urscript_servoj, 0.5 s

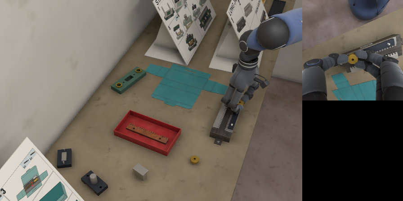R joints 155 43 -122 128 -76 45 83, 527 -231 43, -1 0 -100, 10 100 0, 15, tips 0 -22 158, 15 16 160, -15 16 160. Torso joints 237. Base. Camera 86 670 987, 50 -52 -69, -73 -69 -1
servoj([2.6975, 0.7509, -2.1276, 2.2339, -1.3267, 0.7814, 1.4479])
rq_move(230)
set_thumb([0.000, -0.022, 0.158])
set_index([0.015, 0.016, 0.160])
set_middle([-0.015, 0.016, 0.160])
set_torso([0.237])
set_base([0.000, 0.000, 0.0000])

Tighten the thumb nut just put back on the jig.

servoj([2.6959, 0.7546, -2.1184, 2.2356, -1.3342, 0.7809, 1.6388])
rq_move(254)
set_thumb([0.000, -0.019, 0.157])
set_index([0.015, 0.013, 0.159])
set_middle([-0.015, 0.013, 0.159])
